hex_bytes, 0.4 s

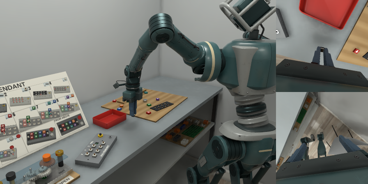R 662 344 1420, 0 100 0, 98 0 18, 110. L -24 469 1052, 1 100 0, 50 -1 86, 12. Base. Camera 549, 0 33 95, 100 0 0

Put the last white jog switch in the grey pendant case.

8008008008008008000008B635F8027FF80F6A0FFF800800800
